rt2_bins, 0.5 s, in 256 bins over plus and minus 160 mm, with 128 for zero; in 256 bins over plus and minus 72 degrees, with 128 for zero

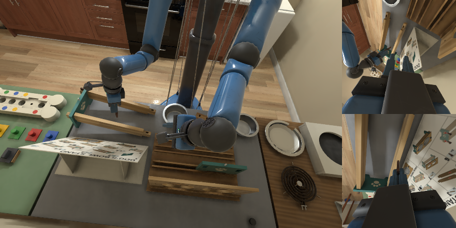R 586 -296 213, 18 -12 -98, 80 59 8, 6. L 680 -21 352, -26 -53 -81, 88 22 -43, 24. Base. Camera 902 14 833, -51 -7 -86, -27 96 8

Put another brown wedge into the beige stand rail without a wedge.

0 150 35 144 125 130 105 255 128 128 128 128 128 128 190 128 128 128
